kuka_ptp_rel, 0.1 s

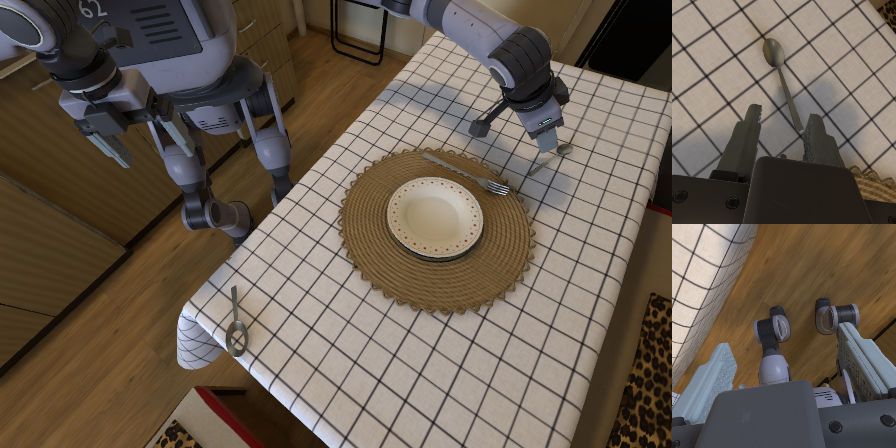R joints 99 0 -83 82 -82 99 -98, 401 47 194, 0 0 -100, 0 -100 0, 94. L joints 46 71 -38 65 40 -84 75, 423 730 86, 3 57 -82, 100 -5 0, 40. Torso joints 305. Camera 787 311 538, -49 0 -87, 16 98 -8

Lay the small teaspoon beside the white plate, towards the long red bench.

L: PTP_REL {A1 0.78, A2 -1.35, A3 -0.43, A4 -2.50, A5 -1.91, A6 0.81, A7 0.25}
